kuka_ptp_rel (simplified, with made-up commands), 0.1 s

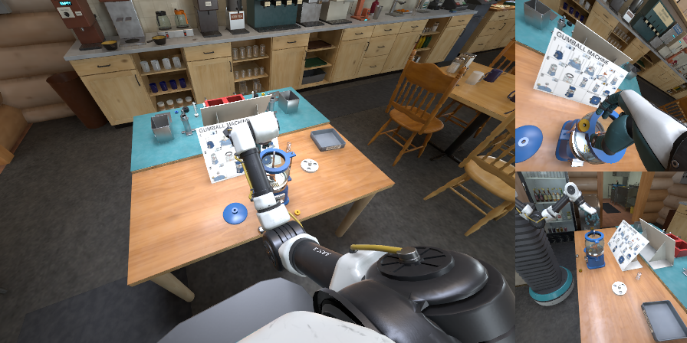R joints 30 -1 96 -14 -91 17, 560 -265 328, 0 0 -100, 93 -38 0, 37, tips 15 21 124, 24 73 125, 6 73 125, -10 40 66, -22 40 59. Torso joints 458. Base. Head -25 48. Camera 63 -37 839, 61 -28 -74, -42 -91 0

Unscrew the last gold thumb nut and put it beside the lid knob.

PTP_REL {A1 -0.36, A2 -0.58, A3 -0.77, A4 -0.58, A5 1.11, A6 0.21}
